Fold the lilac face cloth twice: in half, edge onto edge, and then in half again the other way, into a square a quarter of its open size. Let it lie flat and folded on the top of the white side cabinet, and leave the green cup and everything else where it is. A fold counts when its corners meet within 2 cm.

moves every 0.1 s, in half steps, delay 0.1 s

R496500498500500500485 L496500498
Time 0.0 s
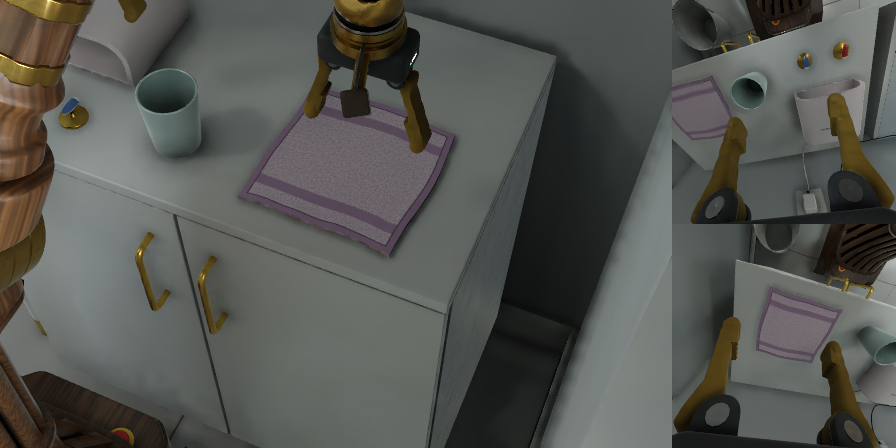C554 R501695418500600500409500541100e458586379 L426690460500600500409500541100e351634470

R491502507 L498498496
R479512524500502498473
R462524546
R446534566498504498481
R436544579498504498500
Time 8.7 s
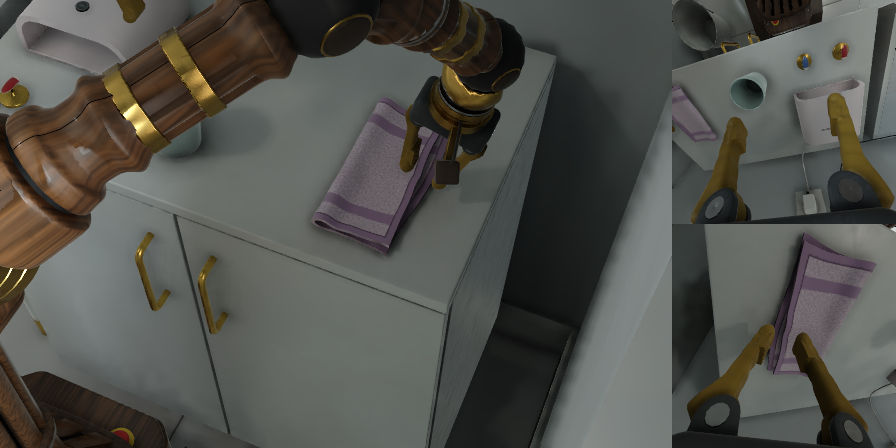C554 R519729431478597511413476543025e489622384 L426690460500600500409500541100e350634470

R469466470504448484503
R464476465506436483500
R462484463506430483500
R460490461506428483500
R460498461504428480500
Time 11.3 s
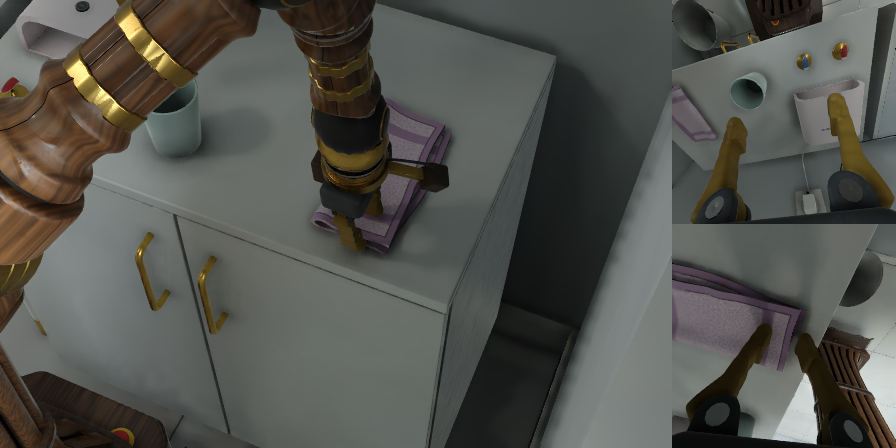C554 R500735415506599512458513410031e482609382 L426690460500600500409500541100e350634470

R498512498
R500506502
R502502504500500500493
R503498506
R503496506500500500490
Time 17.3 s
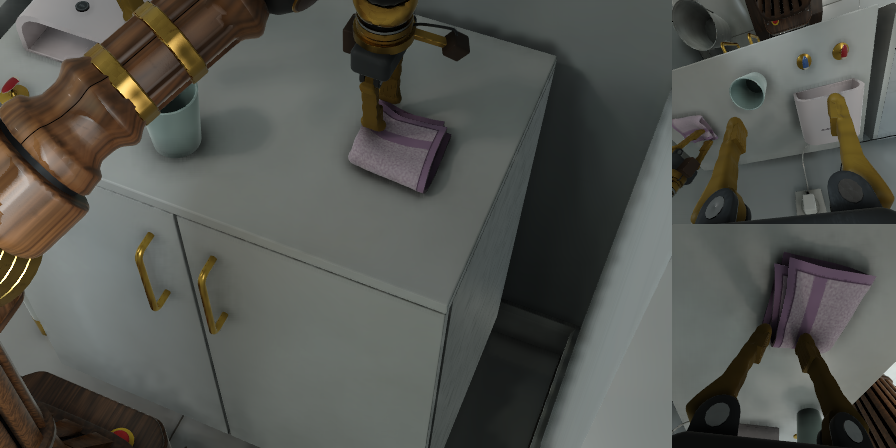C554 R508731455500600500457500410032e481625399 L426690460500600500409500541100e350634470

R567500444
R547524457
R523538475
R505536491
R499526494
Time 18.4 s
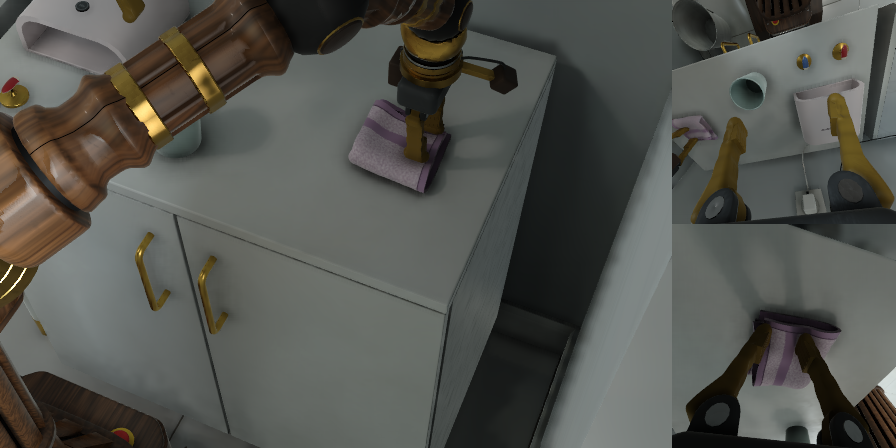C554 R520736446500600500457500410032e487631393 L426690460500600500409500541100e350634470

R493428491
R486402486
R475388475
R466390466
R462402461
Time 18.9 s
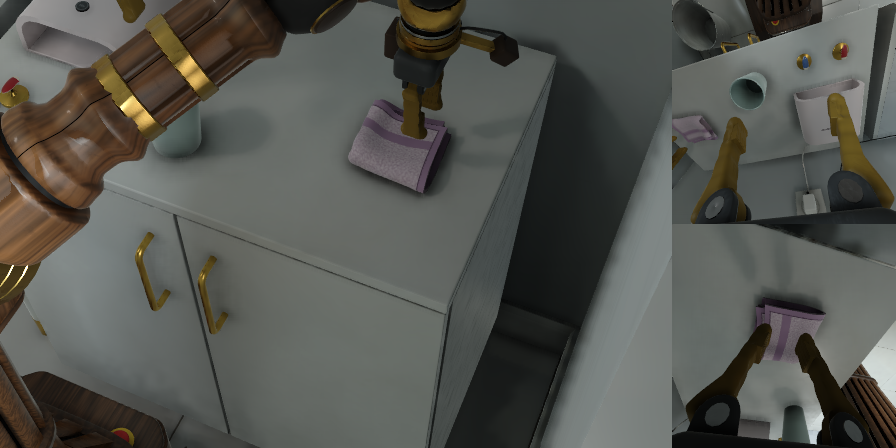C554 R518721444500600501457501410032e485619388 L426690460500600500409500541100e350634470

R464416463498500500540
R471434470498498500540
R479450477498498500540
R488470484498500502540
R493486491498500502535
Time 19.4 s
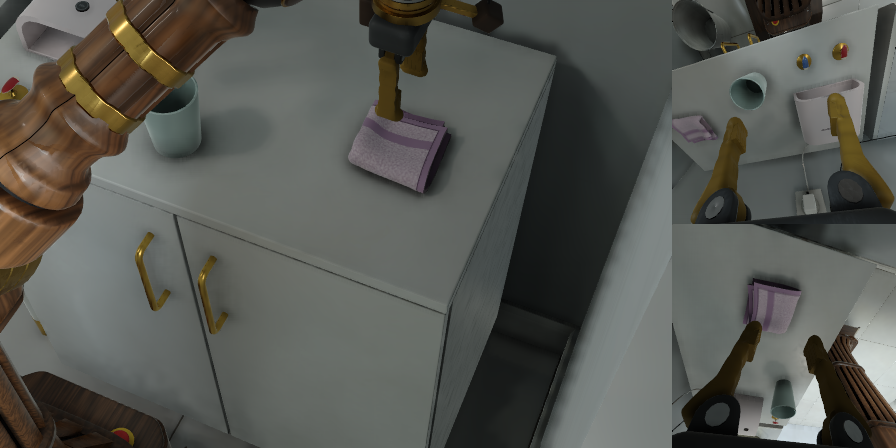C554 R511704438501600501458501409065e481605378 L426690460500600500409500541100e350634470

hold
hold
hold
hold
hold
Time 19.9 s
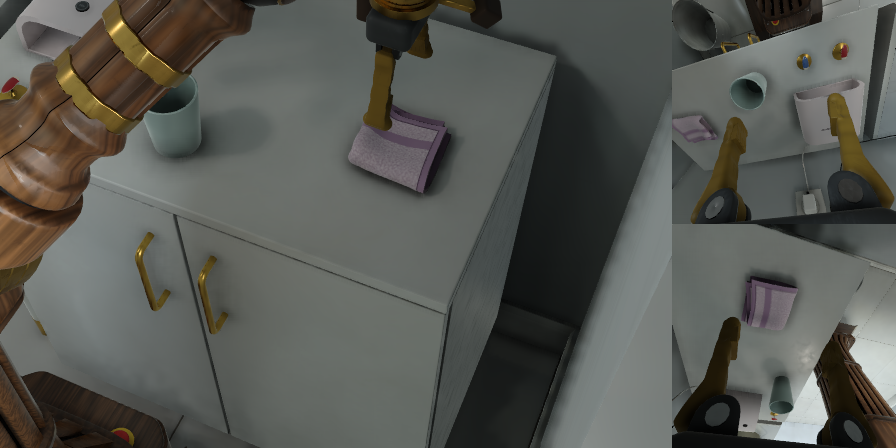C554 R510703438500600500458499409100e480604377 L426690460500600500409500541100e350634470

hold
hold
hold
hold
hold
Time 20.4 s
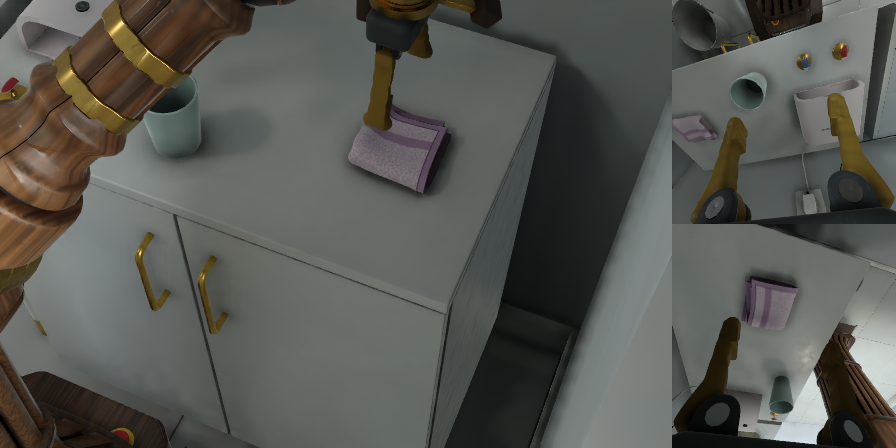C554 R510703438500600500458499409100e480604378 L426690460500600500409500541100e350634470

done
